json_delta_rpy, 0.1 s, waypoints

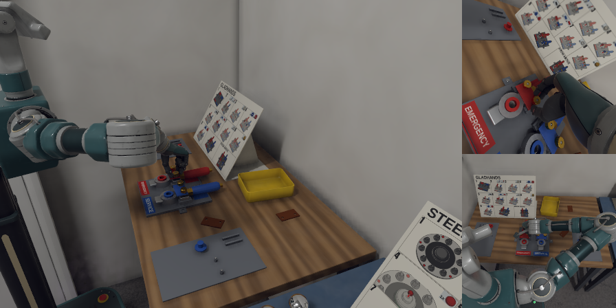R 438 -145 943, 0 -2 -100, 95 32 -1, 22, tips 15 29 124, 24 66 125, 6 65 125, -10 42 60, -22 39 55. Base. Camera 51 -1087 1530, 49 74 -46, 83 -56 -1

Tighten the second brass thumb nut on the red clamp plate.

{"arm": {"position": {"x": -0.1, "y": -2.1, "z": -0.7}, "rotation": {"roll": 0.5, "pitch": 0.5, "yaw": 26.3}, "thumb": {"thumb_x": 0.1, "thumb_y": -1.0, "thumb_z": 0.0}, "index": {"index_x": 0.0, "index_y": -0.5, "index_z": 0.1}, "middle": {"middle_x": 0.0, "middle_y": 0.2, "middle_z": 0.1}, "ring": {"ring_x": 0.5, "ring_y": -2.5, "ring_z": 3.9}, "little": {"little_x": 0.9, "little_y": -0.1, "little_z": 2.6}}, "base": {"forward": 0.1, "left": -0.1, "turn_left": 0.0}}
